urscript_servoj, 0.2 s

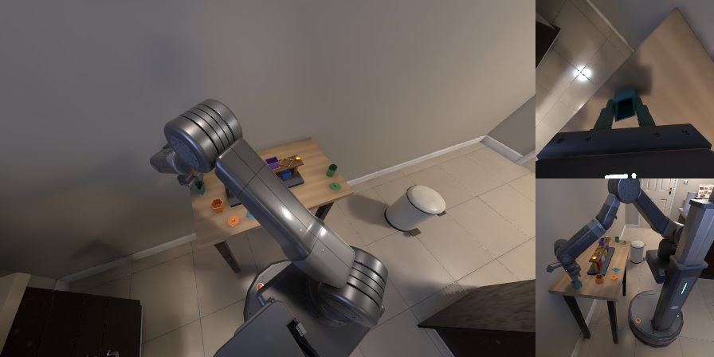R joints -111 62 59 0 59 -14, -112 620 857, 0 0 -100, 82 57 0, 36. Torso joints 485. Base. Head 54 52. Camera -129 65 1519, 36 49 -79, 81 -58 0
servoj([-1.9407, 1.0824, 1.0326, 0.0036, 1.0275, -0.2366])
rq_move(172)
set_torso([0.485])
set_base([0.000, 0.000, 0.0000])
set_head([0.9504, 0.9148])

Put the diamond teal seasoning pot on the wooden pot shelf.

servoj([-1.9294, 1.0117, 1.0552, 0.0028, 1.0754, -0.1982])
rq_move(193)
set_base([0.000, 0.000, 0.0002])
